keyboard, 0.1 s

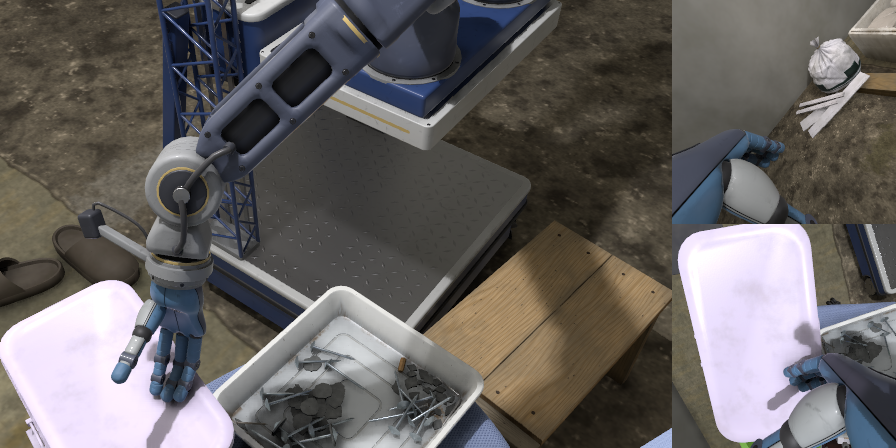R -197 656 421, -33 44 -83, 16 90 41, 81, tips 13 -11 103, 17 89 104, 3 89 106, -10 90 102. L 705 527 1016, 0 100 0, -80 0 60, 81, tips 13 10 103, 18 -89 104, 3 -89 105, -11 -90 102. Camera 1321, 0 71 70, 100 0 0

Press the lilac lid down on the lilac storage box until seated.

R> a1 middle 0 1 0
